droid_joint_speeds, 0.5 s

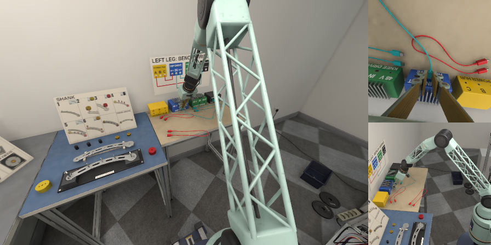R joints 17 40 97 30 17 -44, 968 -233 60, 50 0 -87, 0 100 0, 16. Torso joints 19. Base. Camera 58 173 614, 73 -34 -59, -42 -91 0

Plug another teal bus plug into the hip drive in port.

[0.00, 0.01, -0.01, -0.01, 0.01, 0.01, 1.00, 0.000, 0.000, 0.000, 0.000]
